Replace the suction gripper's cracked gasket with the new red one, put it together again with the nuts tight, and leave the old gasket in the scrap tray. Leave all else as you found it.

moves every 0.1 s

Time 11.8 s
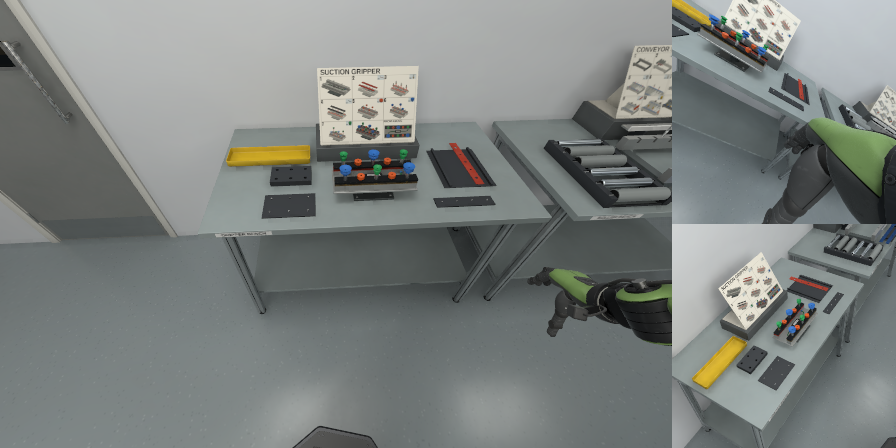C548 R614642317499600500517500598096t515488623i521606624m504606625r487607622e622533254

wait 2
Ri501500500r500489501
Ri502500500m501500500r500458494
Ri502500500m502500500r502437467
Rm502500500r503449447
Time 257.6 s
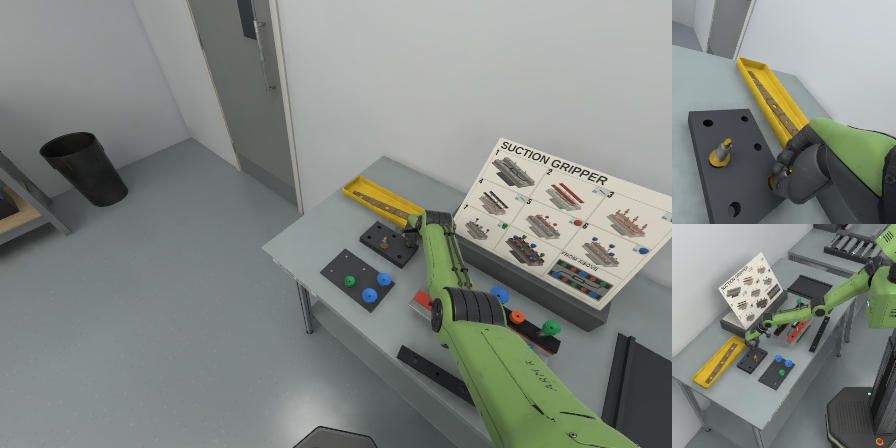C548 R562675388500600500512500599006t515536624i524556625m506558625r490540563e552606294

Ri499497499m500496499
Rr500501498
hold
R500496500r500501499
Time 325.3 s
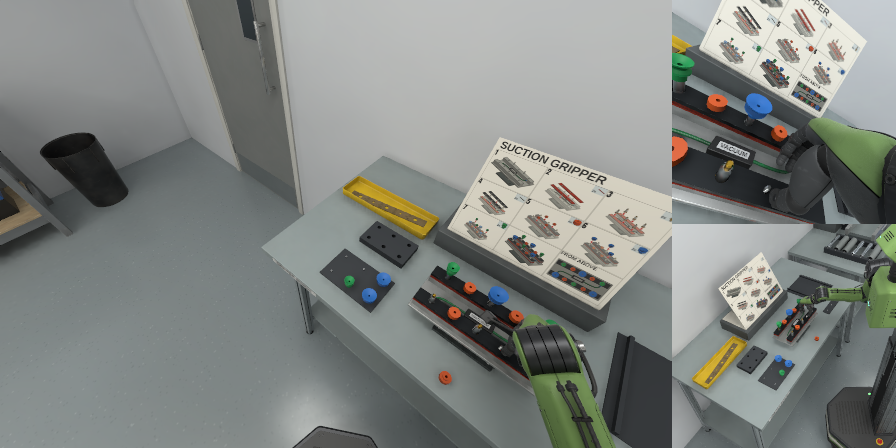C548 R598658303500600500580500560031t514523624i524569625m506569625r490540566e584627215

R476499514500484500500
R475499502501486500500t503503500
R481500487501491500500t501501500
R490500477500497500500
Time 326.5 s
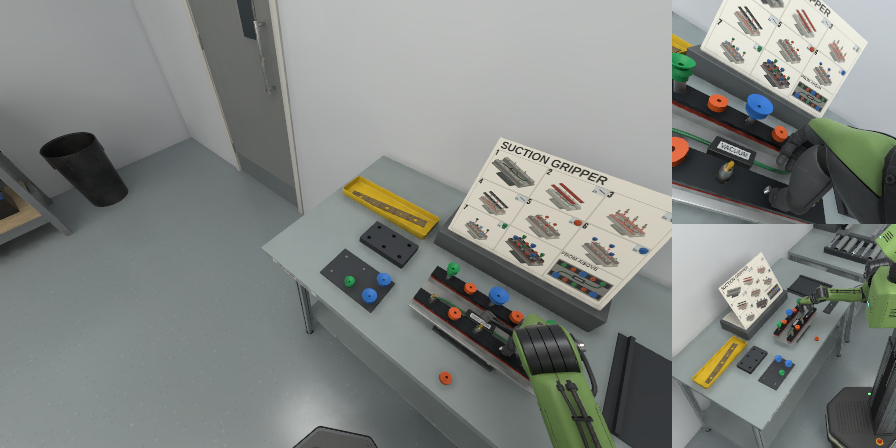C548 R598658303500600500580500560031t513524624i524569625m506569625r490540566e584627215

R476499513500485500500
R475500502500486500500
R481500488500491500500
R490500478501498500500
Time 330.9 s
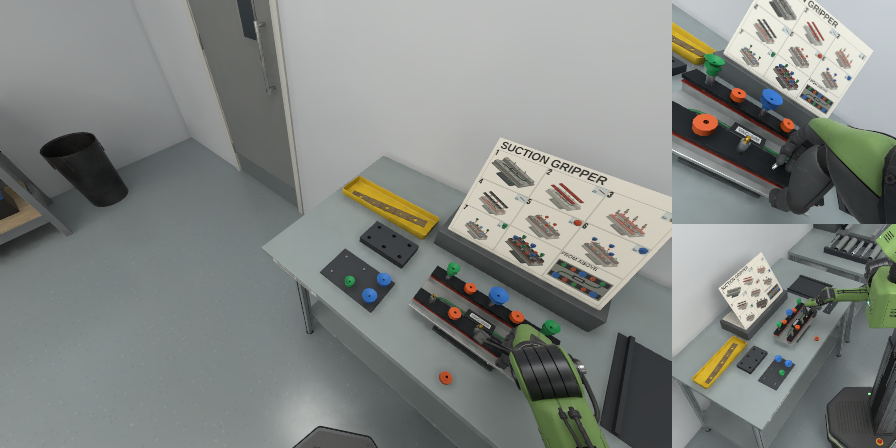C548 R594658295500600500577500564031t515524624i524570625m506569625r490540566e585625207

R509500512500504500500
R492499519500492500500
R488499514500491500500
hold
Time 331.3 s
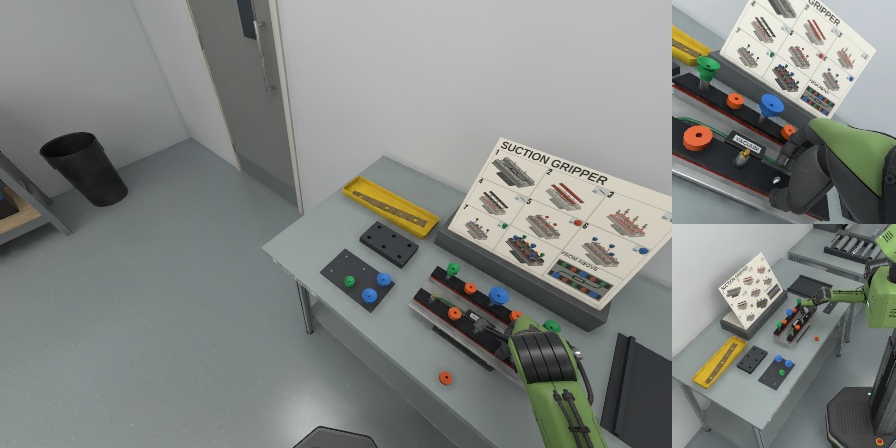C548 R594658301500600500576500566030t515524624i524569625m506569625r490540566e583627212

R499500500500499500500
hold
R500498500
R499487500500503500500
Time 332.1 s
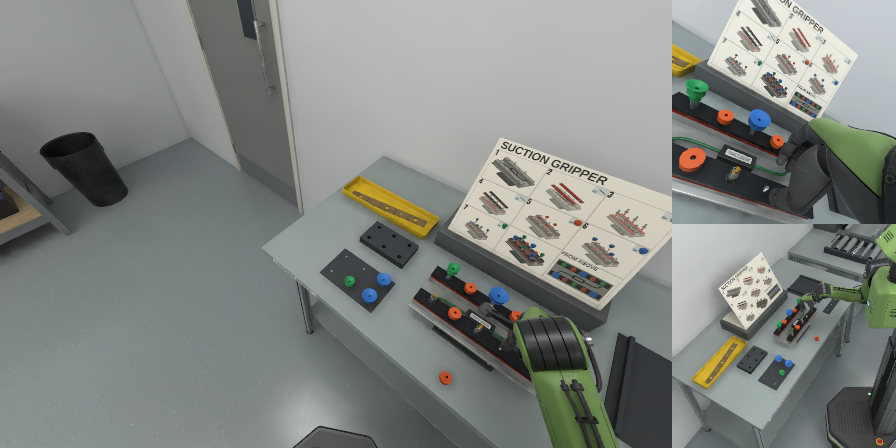C548 R593647301500600500582500558030t515524624i524569625m506569625r490540566e585627218

R500492500
hold
hold
hold
Rt500496501i499505502m499496498
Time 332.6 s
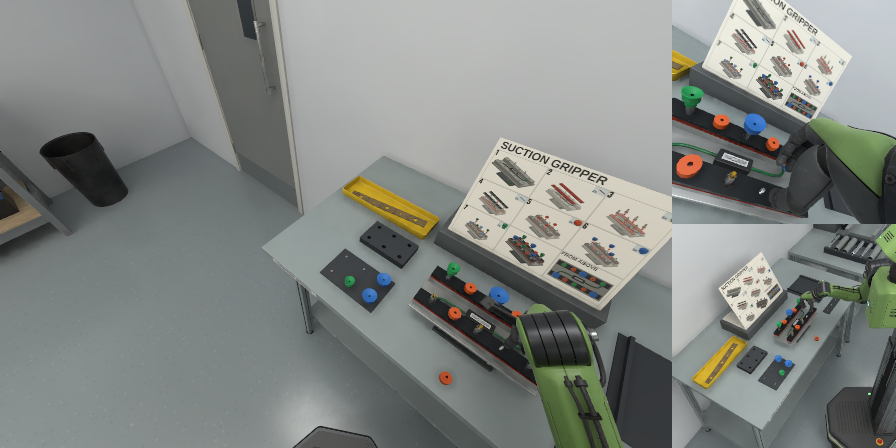C548 R594645301500600500583500556030t515524624i524569625m506569625r490540566e585627220

Rt499486502i497517503m499483486
Rt500473501i496528501m499477470
Rt500470498i495529497m500481459
Rt501477497i494519496m501493468
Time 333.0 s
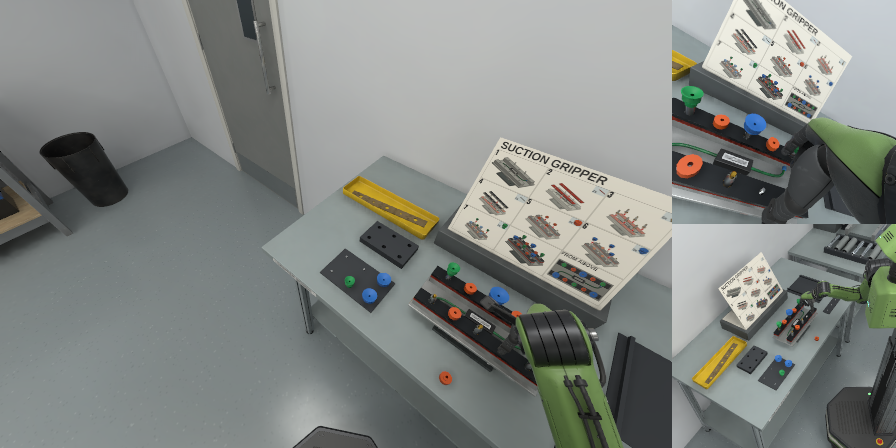C548 R594645301500600500583500556057t515500626i520597627m505546595r490540566e585627220

Rm501500482
Rm501499492
hold
R500500500500499500500t499504501i499496501
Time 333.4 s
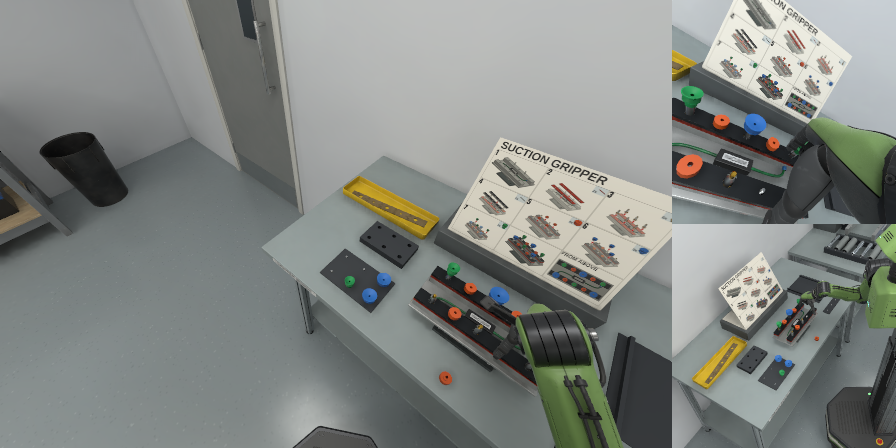C548 R594645301500600500583500556071t515488623i516604624m507544575r490540566e585627220

R498500500499495498500t500512501i500488501m500500499
R495500500499489497500t500516501i500488500
R492500499498485495500t500513500i500491499
R491500498498484495500t500512500i500491499
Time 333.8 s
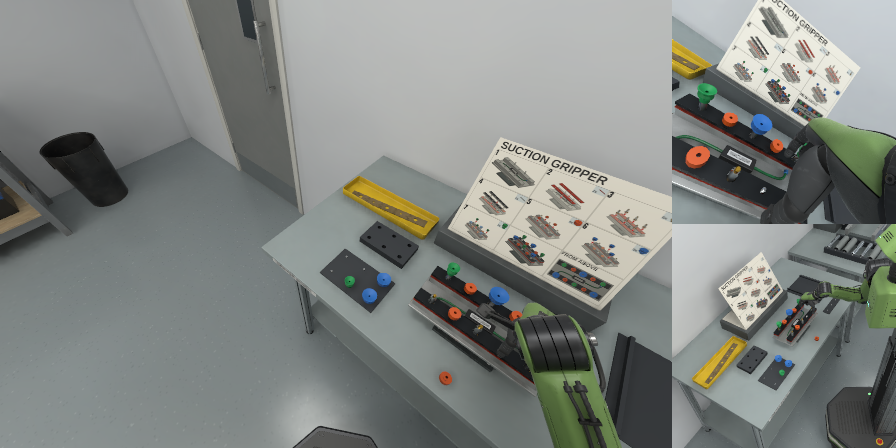C548 R592645301504600499574498567049t515503624i515590625m507544574r490540566e585627218

R491500498498483494500t500514500i500487500
R492501499499483494500t500507500i500491500
R492501499499483493500t500505500m500500499r500500499
R492500499499483493500t500501500i500498500m499500500r500501500
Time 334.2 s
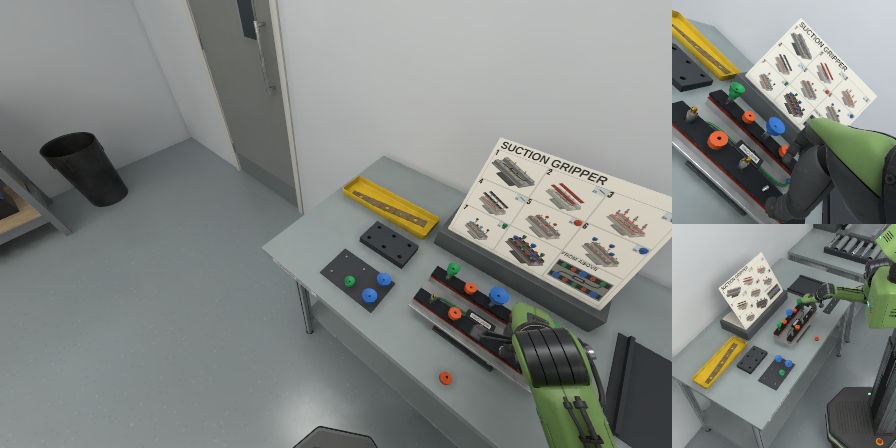C548 R589645300514599499556493583032t515514624i515579625m507544574r490540566e584627213

R492500499499483492500t500502500i500496500r500501500
R492501498500483492500t500503500r500500501
R492501498500483492500r500499500
R493501498500483492500t500508499i500492499m501500498r500500498
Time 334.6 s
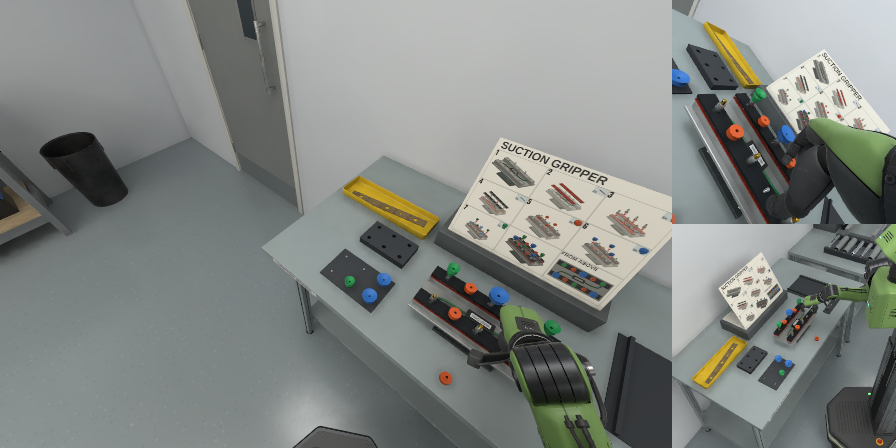C548 R587645299525597503533489594028t515517624i515576625m506544574r490540566e583626208

R493502499500484492500t500501500i500498500m501500500r500500499
R493503498500484491500t500507499i500494499m500500499r500500499
R493503498500484491500t500498501i500504501m500500501r500500501
R493503498500484491500t500498500
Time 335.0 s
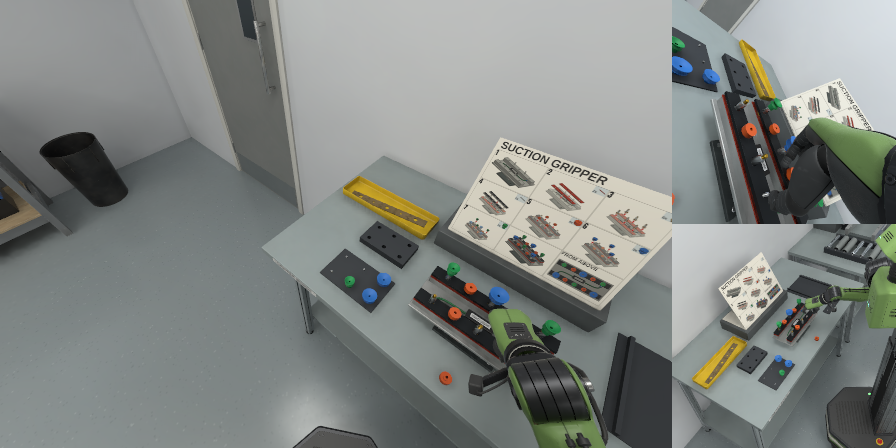C548 R584645299535593509509487599020t515522624i515571625m506544573r490540565e582625202

R493504498500484491500r500500501
R493504498501484490500
R494505498501484490500
R494505497501484490500
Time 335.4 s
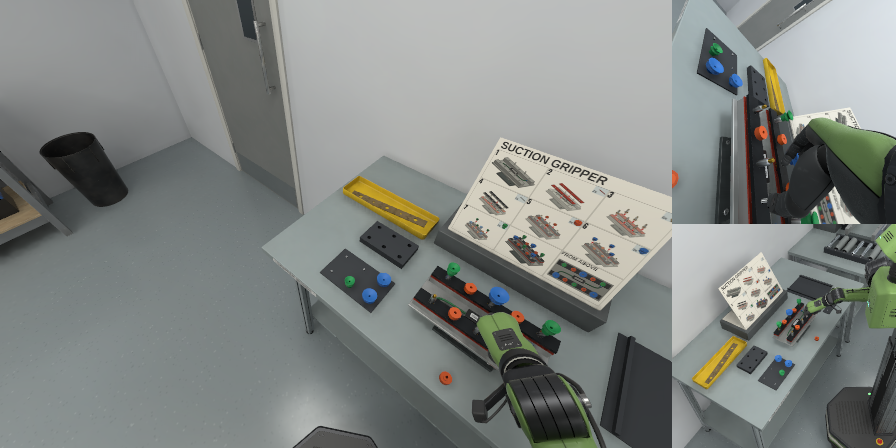C548 R582647299545587519484487598026t515518624i515575626m506544574r490540566e581623196

R493506497502485490500
R493506497502485490500
R493507497502485490500
R493508496503485489500
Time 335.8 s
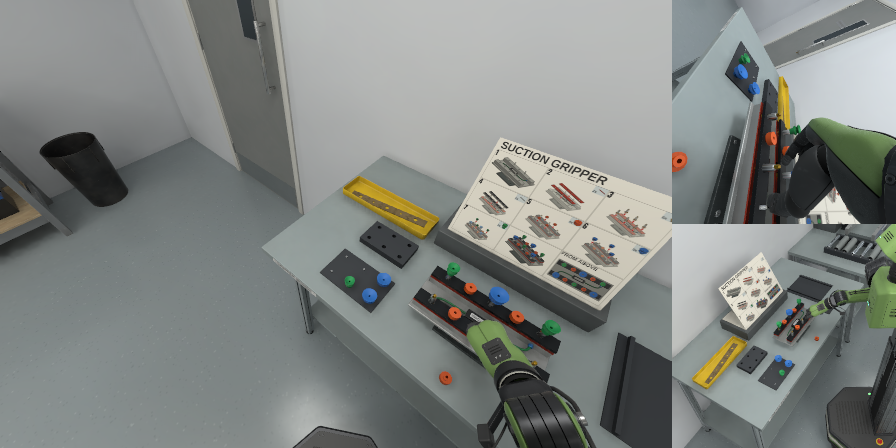C548 R580649298552579532461489592026t515518624i515575626m506544574r490540566e580621190

R493509496503485489500
R493509496504486489500
R493509496504487488500
R493510496505487488500
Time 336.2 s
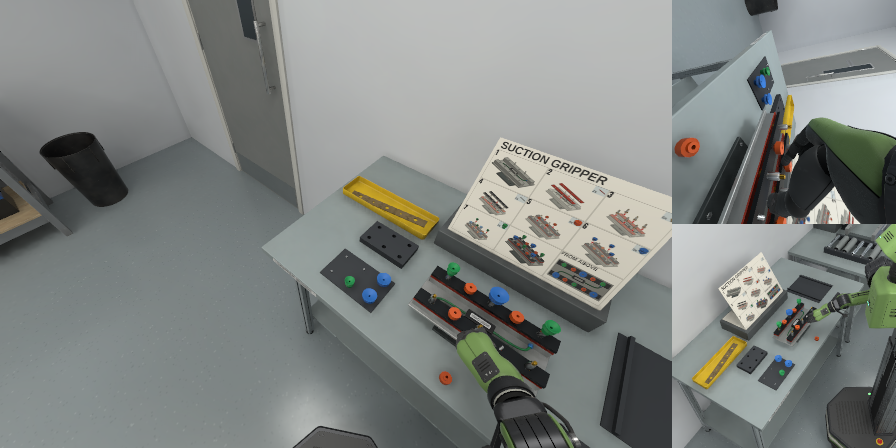C548 R577652297556569546442492581026t515518624i515575626m506544574r490540566e576619184

R492511495506488487500
R492512494506489487500
R492513494506490486500
R492514494507492485500
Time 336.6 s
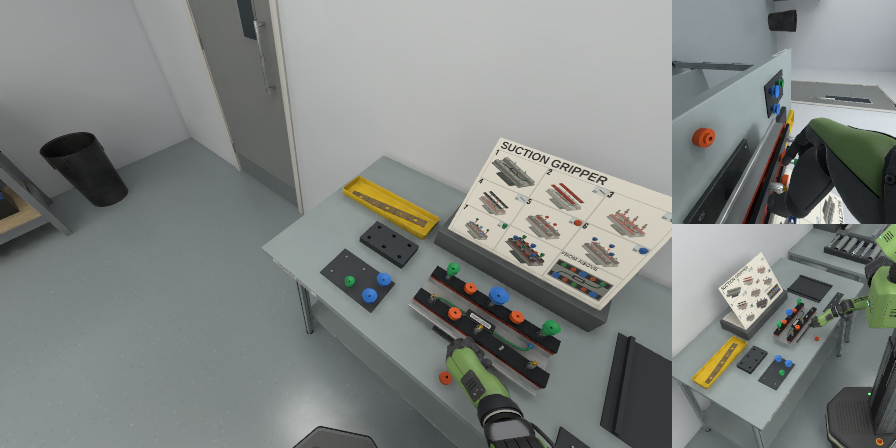C548 R574656296559553561429498570026t515518624i515575626m506544574r490540566e569618179

R491517494508494485500
R489520493508497485500
R485527492506502491500
R483532491503506498500
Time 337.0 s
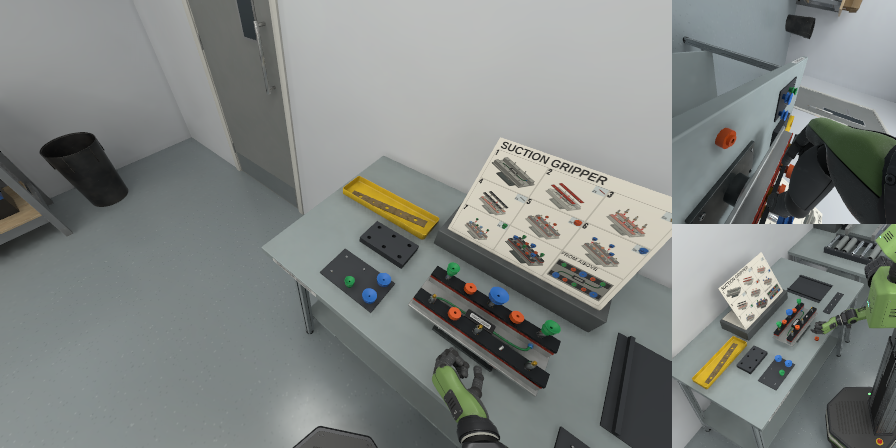C548 R570664293565534568427505568026t515518624i515575626m506544574r490540566e552621176

R486528493501506504500
R492520494499505507500
R498510497499503506500
hold
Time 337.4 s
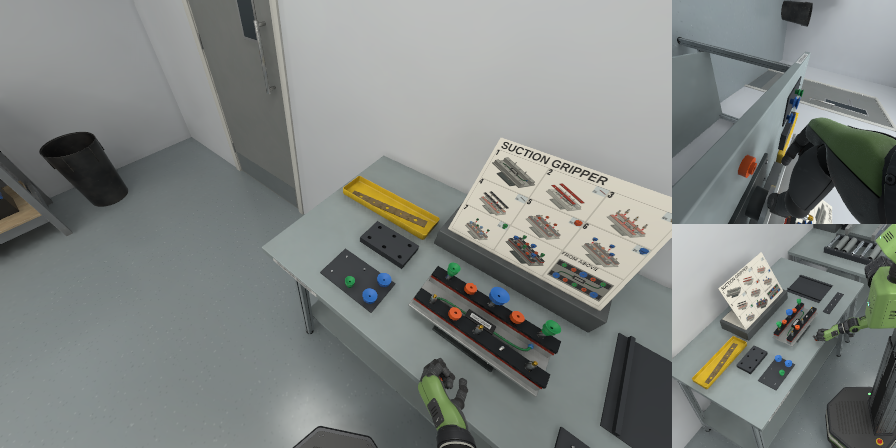C548 R566673290567538563432500573026t515518624i515575626m506544574r490540566e543622177

hold
R500500500
hold
R500502499
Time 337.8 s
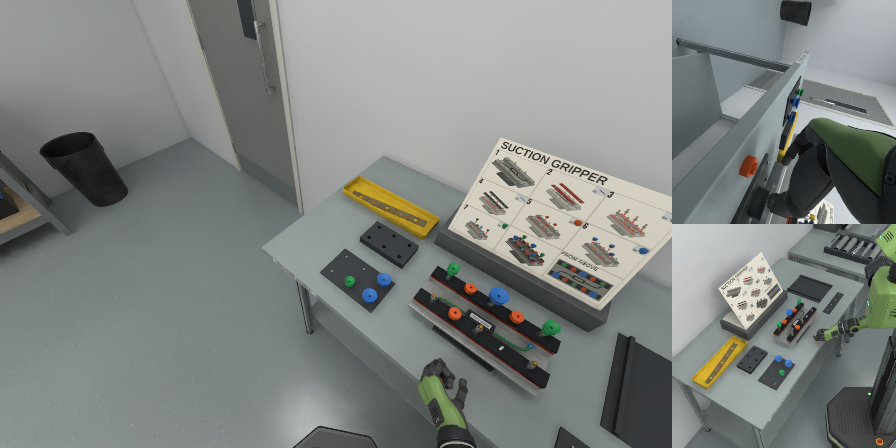C548 R566673291567539563432500573026t515518624i515575626m506544574r490540566e543622177

R501504499
R501506499
R501506500
R501506500
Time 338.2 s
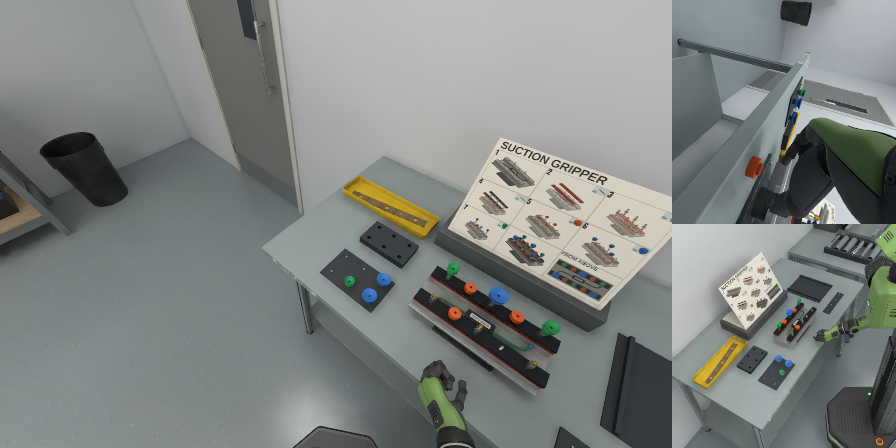C548 R566676290567539563432500573026t515518624i515575626m506544574r490540566e543623178

R500506500
R500506500
R500506500
R500506500
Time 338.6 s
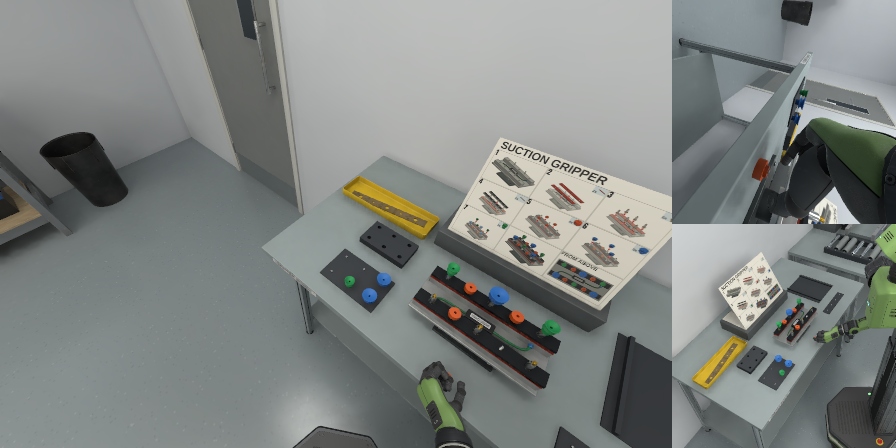C548 R566678290567539563432500573026t515518624i515575626m506544574r490540566e543623179

R500506500
R500506500
R500506500
R499506500
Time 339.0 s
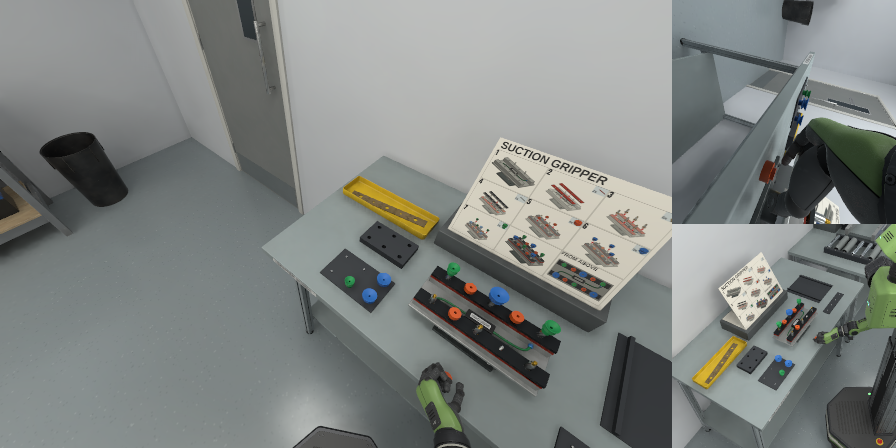C548 R566681290568539563432500573026t515518624i515575626m506544574r490540566e543624180

R499506500
R500506501500500500500
R500506501
R500505500
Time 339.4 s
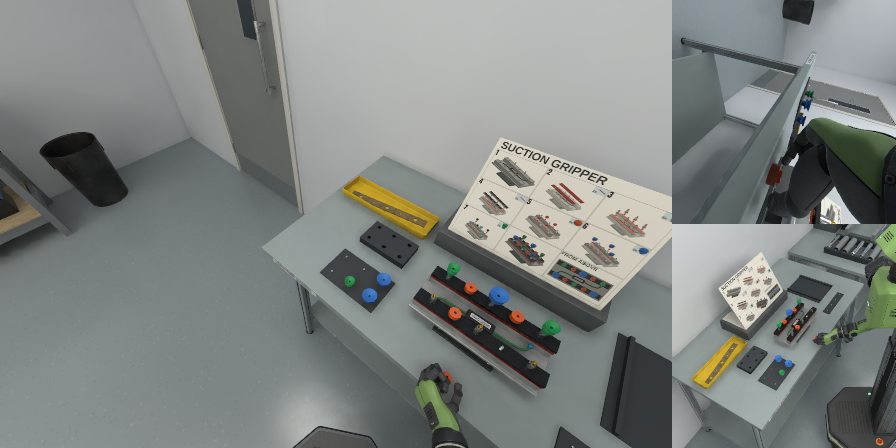C548 R566683290568538562432500574026t515518624i515575626m506544574r490540566e542625181

R500504499
R500503500
hold
R500501500
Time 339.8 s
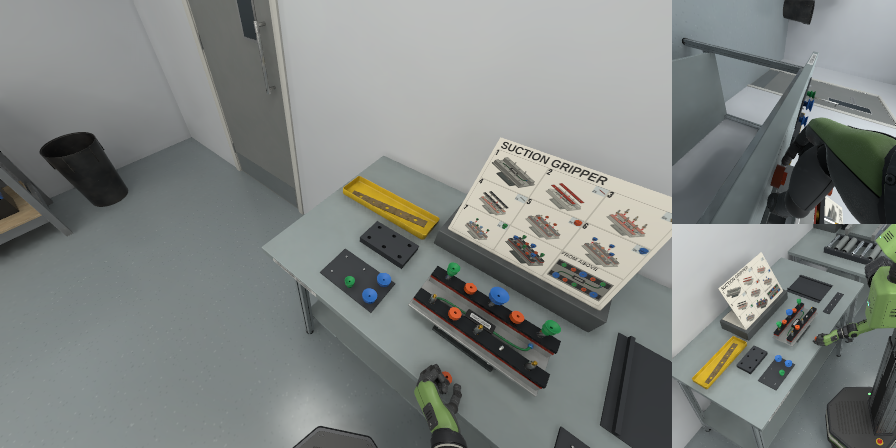C548 R566684290568538562432500574026t515518624i515575626m506544574r490540566e542625182

R500501500
hold
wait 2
Rt500505501i500494500
hold
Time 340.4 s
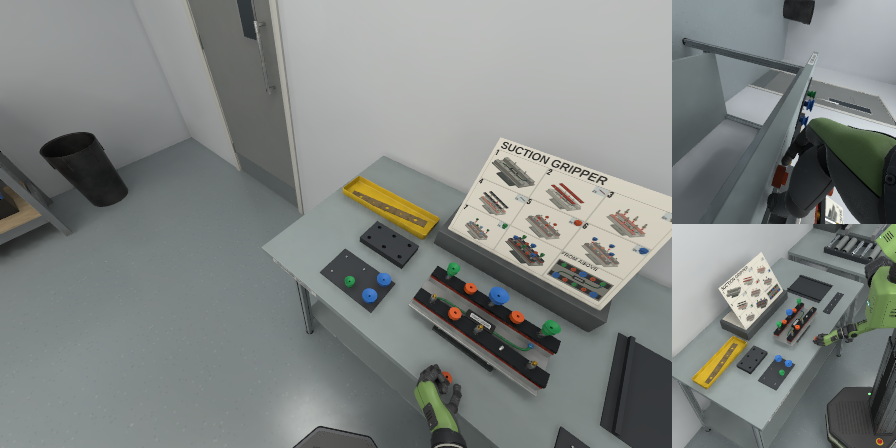C548 R566685290568539562432500574025t515519624i515574626m506544574r490540566e542625182

Rt500505500i500494499
Rt500506500i500494500
Rt500506500
Ri500496500
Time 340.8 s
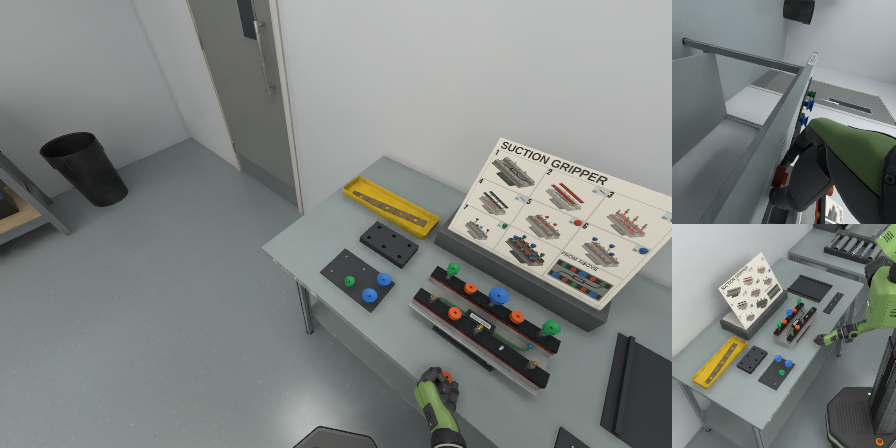C548 R566685290568539562432500574014t515526625i516567626m506544574r490540566e542625182

Rt500501500i500498500
Rt500506498i500493498
Rt501511497i501488497m500500497r500500497
Rt501515495i502485495
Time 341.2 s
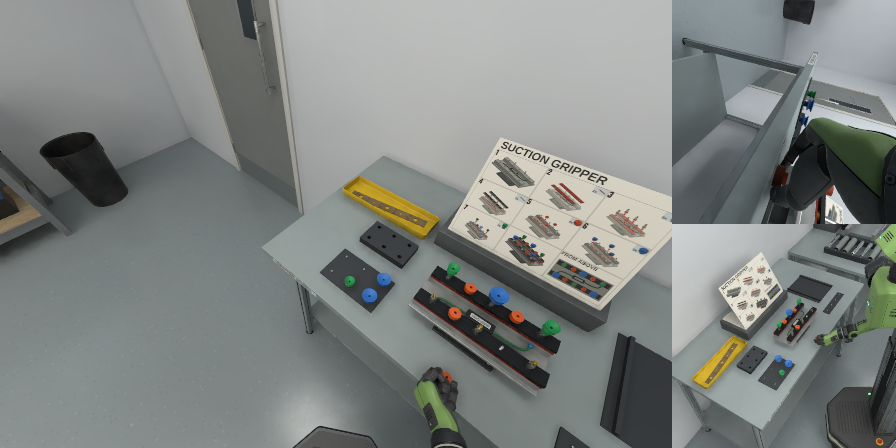C548 R566685290568539562432500574011t515528624i515565625m506544573r490540565e542625182

Rt501514496m500500497r500500497
Rt501514496i502486496m500500497r500500497
Rm500500497
Rm500500497r500500497
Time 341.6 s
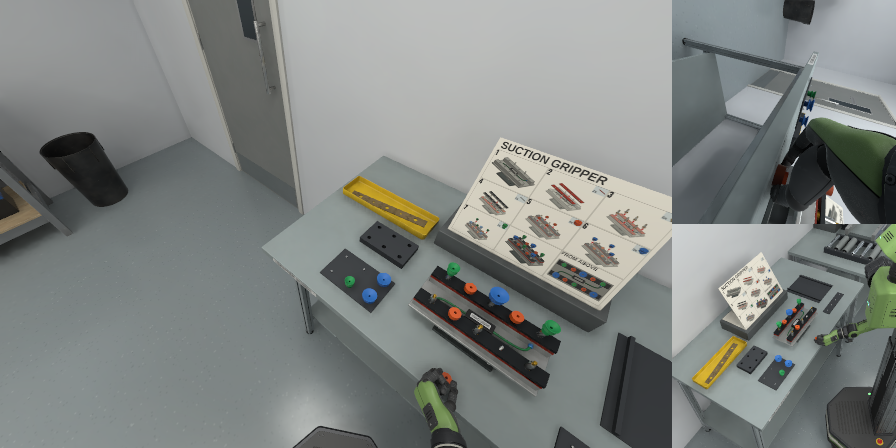C548 R566685290568539562432500574010t515529624i515564625m507544569r490540561e542625182

Rm500500497r500501497
R500498500
R500495500m500500497r500501497
R500490500
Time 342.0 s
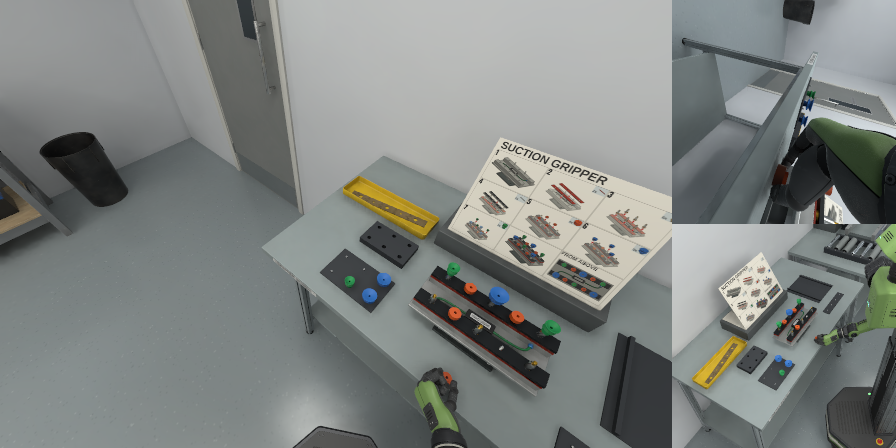C548 R566684290568539562432500574010t515529624i515564625m507544566r490541558e542625181

R499485500m500500497r500501498
R499481500
R500478500500499500500
R500482500m500501499r500501500
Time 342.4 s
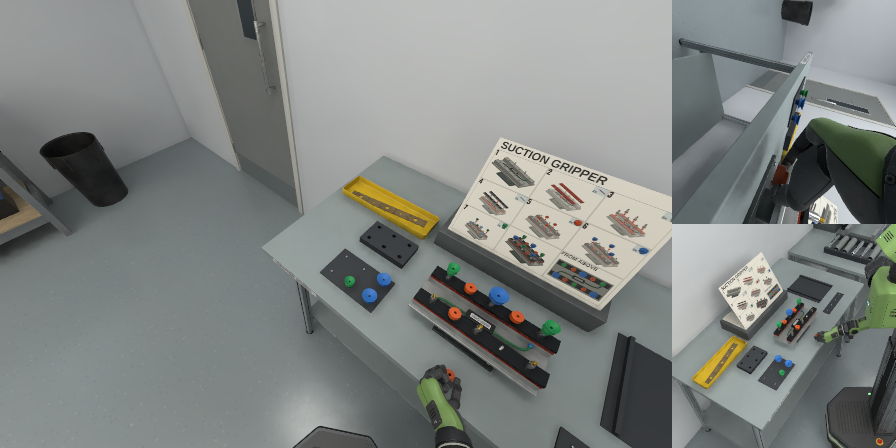C548 R566677290567539563432500573010t515529624i515564625m507544563r490542556e543623178

R500491500
hold
hold
hold
hold
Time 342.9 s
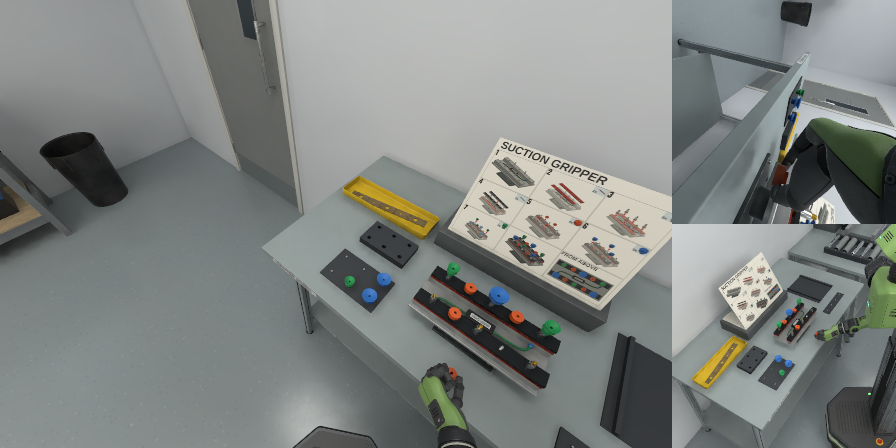C548 R566674290567539563431500573011t515529624i515564625m507545562r490543556e543622177

R503495496497500504500
R506492493494500508500
R507492494493502512500
R506495498494505515500
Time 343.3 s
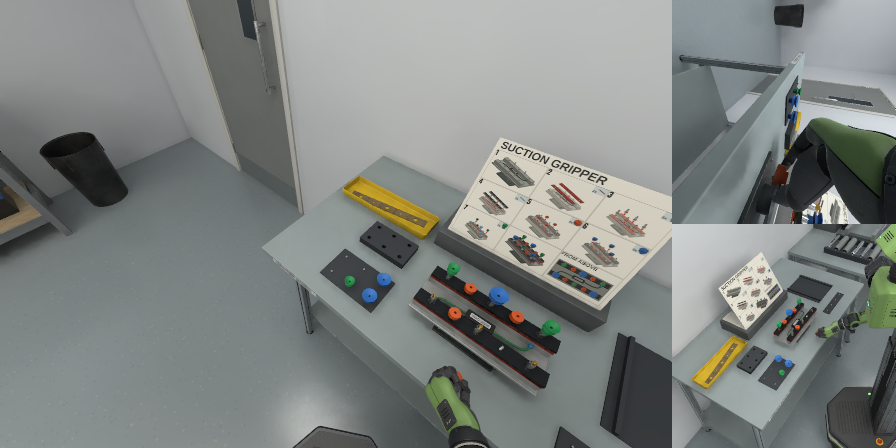C548 R568672288562552559433497574011t515529624i515564625m507545562r490543556e549620175

R504497501494507516500
R503498502495508515500
R503498501495508515500
R503498500496509515500
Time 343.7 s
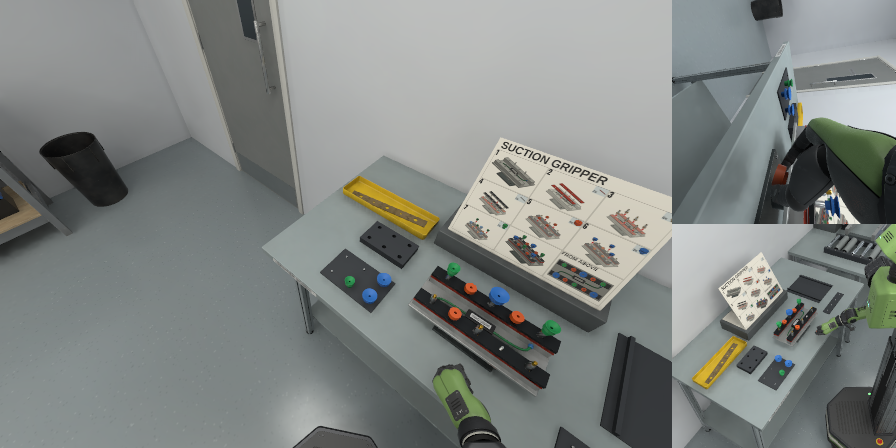C548 R569672288555569548443489581011t515529624i515564625m507545562r490543556e556620176

R502499500496509515500
R502499501497510515500
R501498501497510514500t500514497
R501498500497511514500
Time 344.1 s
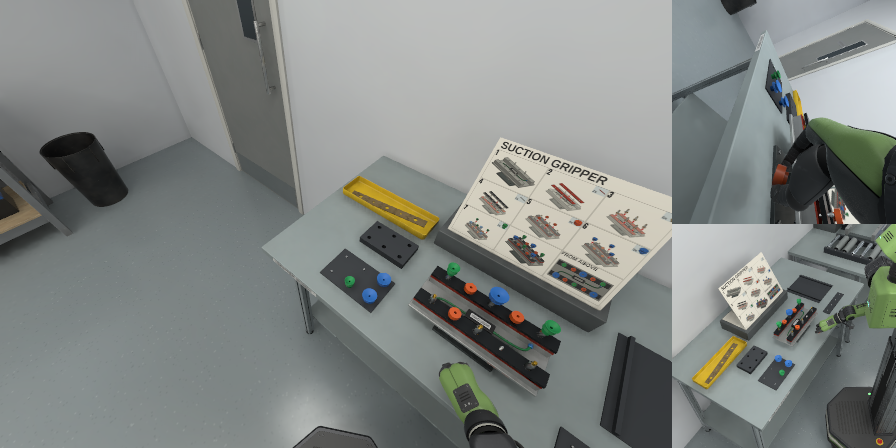C548 R570672287545581537458482589011t515529624i515564625m507545562r490543556e560620177

R501498500497511514500
R501499500498511514500
R501499500498511514500
R501499500499511514500
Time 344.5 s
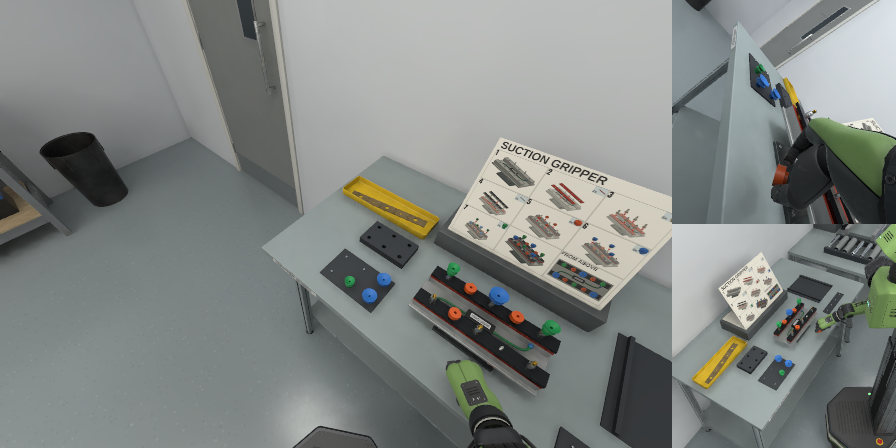C548 R570672287532590528477478595011t514529624i515564625m507545562r490543556e563620179

R501499500499512514500
R500499500499512514500
R500499500500512513500
R500499501500512513500
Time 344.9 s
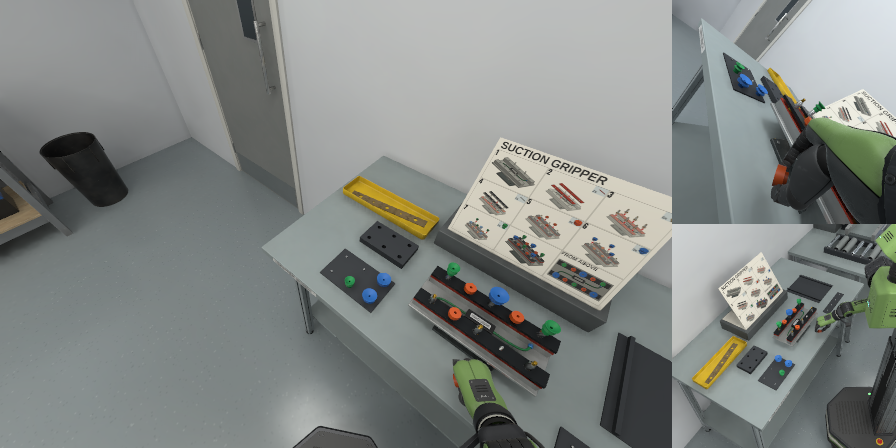C548 R569672287518596524498476597011t514529624i515564625m507545562r490543556e566620179

R501500501500512513500
R500500501501512513500
R500501501502512513500
R500501501502512514500
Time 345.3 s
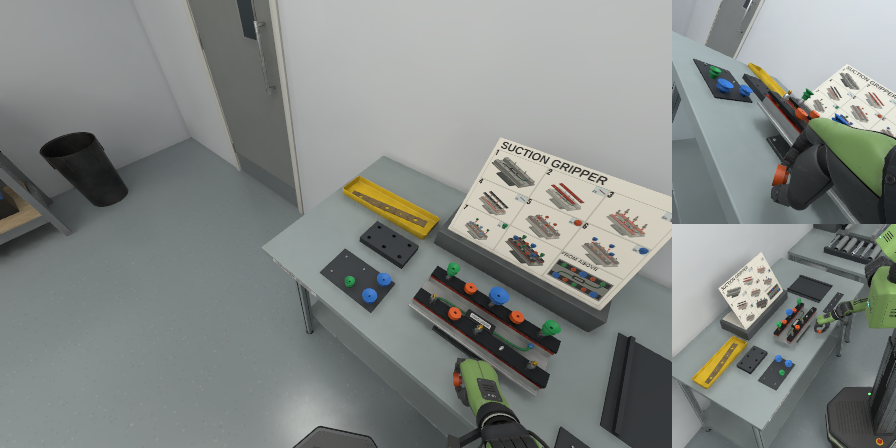C548 R569672287503597523519477595011t514529624i515564625m507545562r490543556e568620180

R500501501502512514500
R500501501502512513500
R500501501502511513500
R500501502503511513500
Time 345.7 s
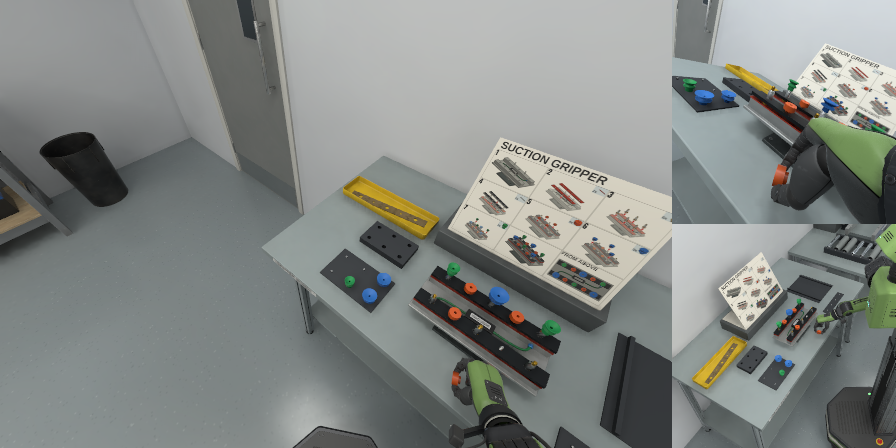C548 R568672287488596527539480590011t514529624i515564625m507545562r490543556e570619180

R500502502503511514500
R500503502504511514500
R500503501504511514500
R499503502504511514500
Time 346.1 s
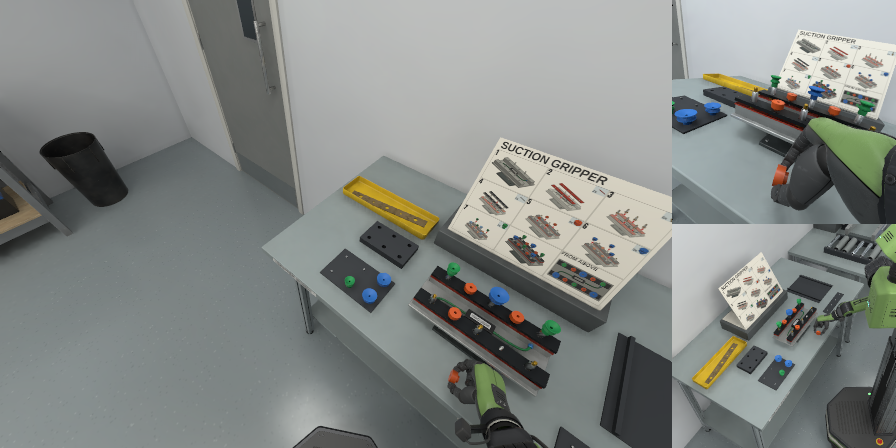C548 R568673288474590535556485581011t514529624i515564625m507545562r490543556e570618179

R499504502504510514500
R499504502505510514500
R500505501506509514500
R500505502506509514500
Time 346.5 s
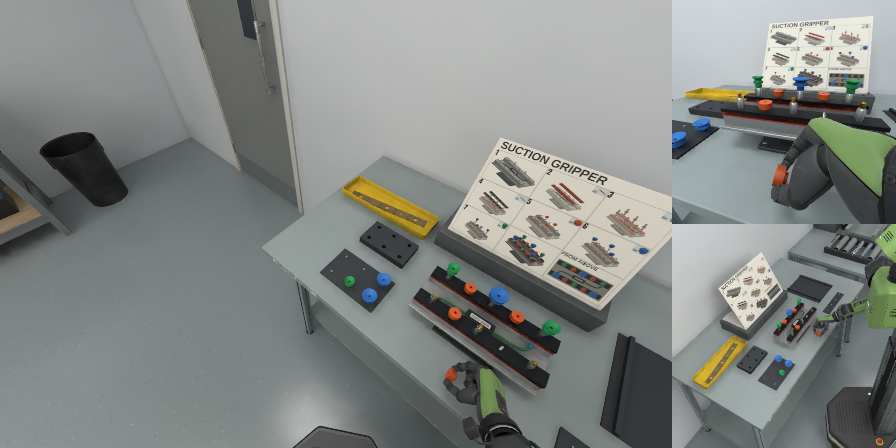C548 R567674289462580546569492572011t514529624i515564625m507545562r490543556e570618179

R499506502507509514500
R498506503508508514500
R498508503509507513500
R498508505510506512500
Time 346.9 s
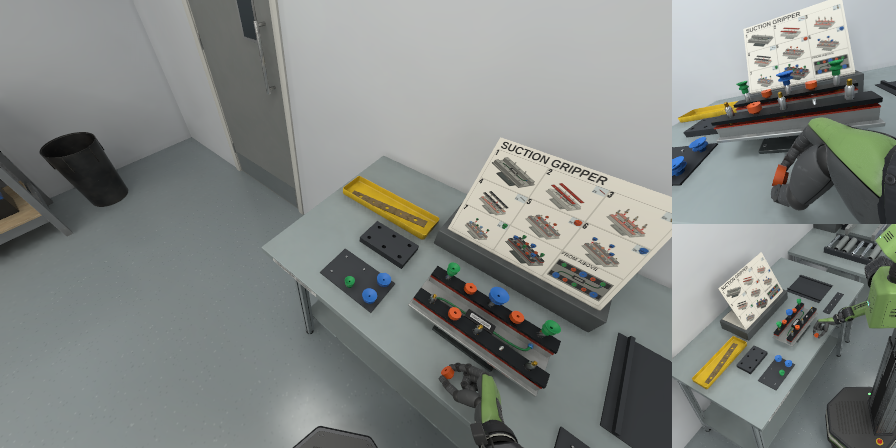C548 R566677291453566559577499563011t514529624i515564625m507545562r490543556e567619179

R498507505509505510500
R498506505508504507500t502514496
R498504503
R499501501502501501500
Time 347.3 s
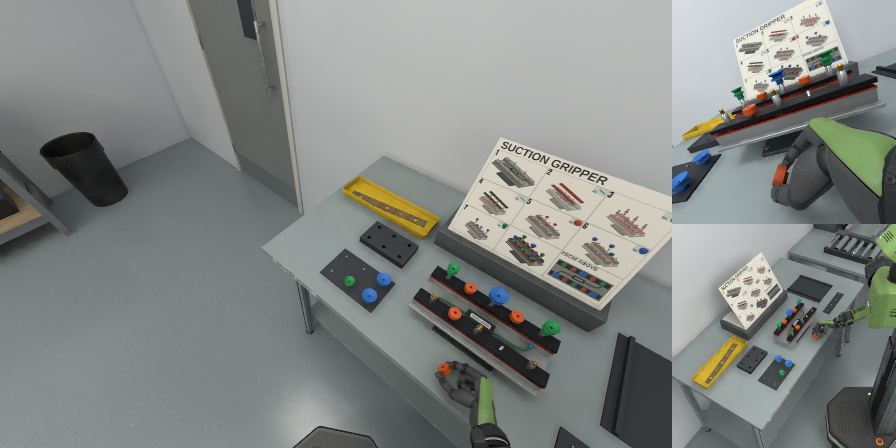C548 R565678293451556566580500560010t514529624i515564625m507545562r490543556e564622180

hold
R500500500
hold
R500503500
R500505500
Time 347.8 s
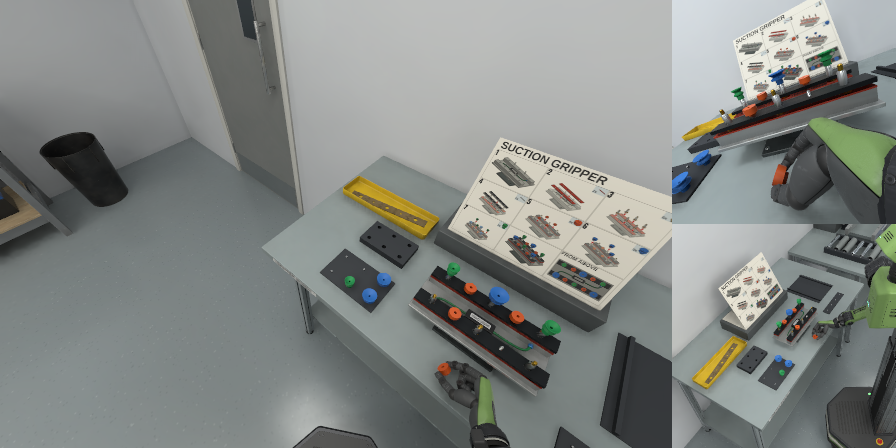C548 R566679293451556567580500560010t515529624i515564625m507545562r490543556e563622181

R499506500
R499506500500501500500
R500505500
R500505500
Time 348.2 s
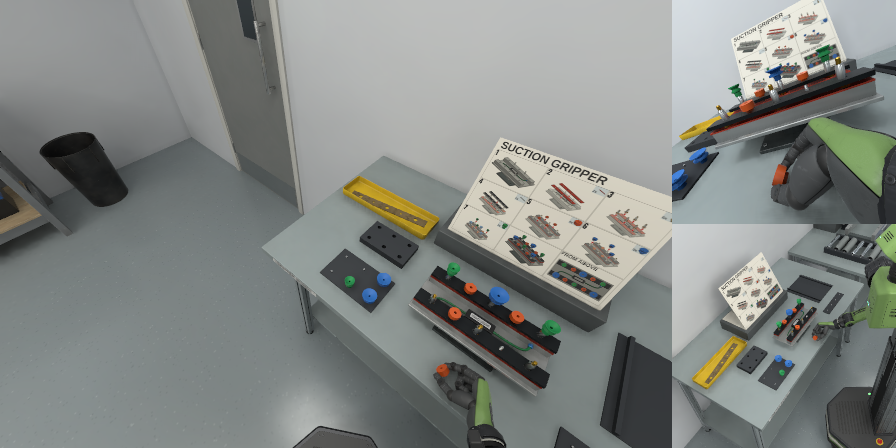C548 R565681293451556567581500559010t515529624i515564625m507545562r490543556e562623181

R500505500
R500505500499501500500
R500504500
R500503500
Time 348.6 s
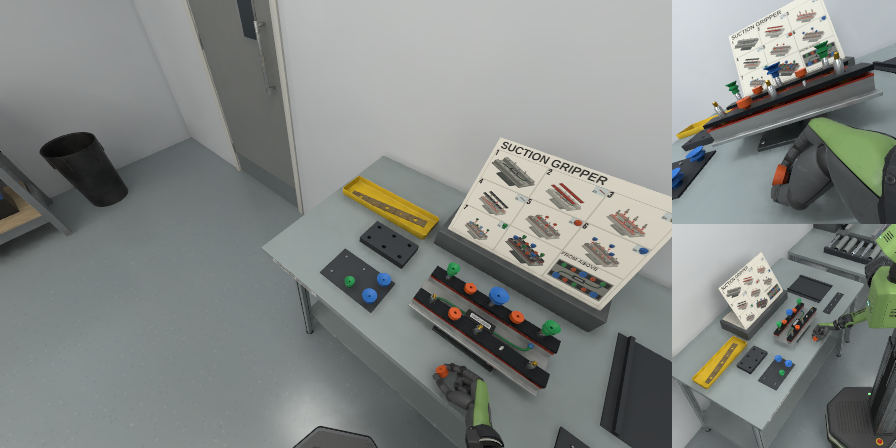C548 R565683293452556567581500558010t515529624i515564625m507545562r490543556e561623182

R500502500
hold
R499501500
hold
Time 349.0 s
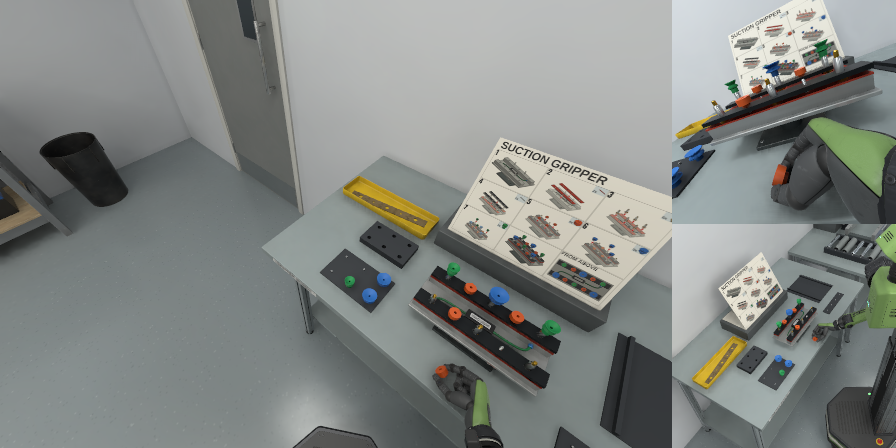C548 R565684293452556567581500558010t515529624i515564625m507545562r490543556e560624182

hold
Rt502511497i502488497
Rt501504499i501496499
Rt500499500i500501500
